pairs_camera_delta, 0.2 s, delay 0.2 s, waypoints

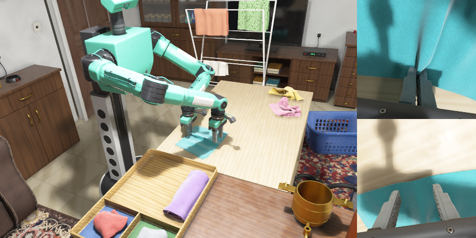R 205 98 1468, 7 86 50, -59 44 -68, 50. L 63 81 1583, 7 86 50, -50 47 -73, 4. Base. Camera 1668, -7 -86 -51

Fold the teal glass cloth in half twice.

R: position x=-6 y=+16 z=+11 rotation rx=+0.0 ry=+0.1 rz=-0.2 | L: position x=+0 y=+0 z=+1 rotation rx=+0.4 ry=-0.1 rz=+0.1 grip=-3 | base forward=+0 left=+0 turn_left=+0.0
